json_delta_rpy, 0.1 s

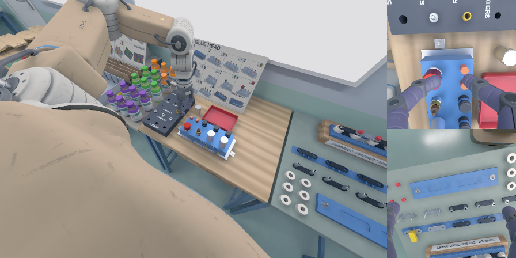R 452 -432 275, 0 0 -100, 0 100 0, 126, tips 0 -74 146, 0 74 147. L 358 381 97, 1 1 -100, 97 23 1, 27, tips 0 22 147, 0 -21 147. Base. Head 44 55. Camera 69 51 571, 41 40 -82, 70 -72 0

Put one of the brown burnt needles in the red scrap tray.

{"left": {"position": {"x": -2.2, "y": -16.4, "z": 1.5}}}
